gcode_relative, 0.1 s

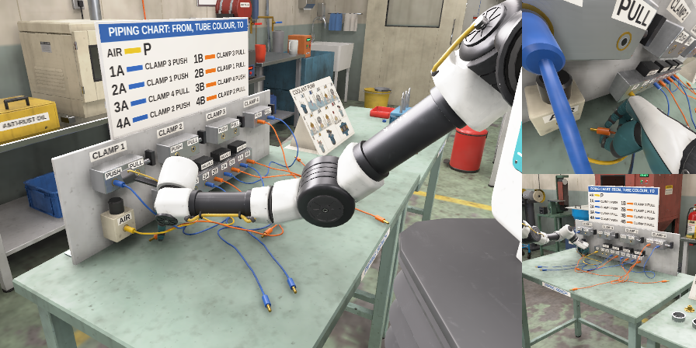R 568 -515 23, 25 3 -97, 9 -100 -1, 6, tips 15 32 124, 15 62 126, 7 44 67, -10 41 60, -22 41 54. Base. Camera 329 335 528, 0 -92 -38, -100 0 1

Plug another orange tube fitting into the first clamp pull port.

G91 G1 X0.1 Y0.0 Z0.4 A0.0 B0.0 C0.0 S5.7
M100 (thumb) 0.0 -0.9 0.0
M100 (index) 0.4 0.6 -1.0
M100 (middle) 0.0 -1.0 1.7
M100 (ring) 0.0 -1.0 1.8
M100 (little) 0.5 -1.0 0.7
